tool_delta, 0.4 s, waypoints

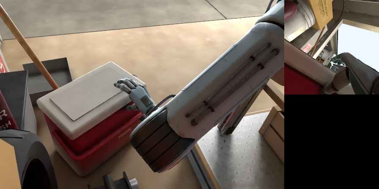R -47 671 697, -64 47 61, -34 -88 33, 92, tips 14 -7 124, 21 100 126, 4 100 125, -13 101 121, -28 100 104. Camera 988, 3 69 73, 100 -4 0

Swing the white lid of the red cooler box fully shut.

R500489487500500500497t501503501i500500500m500500500r500500500l500500500
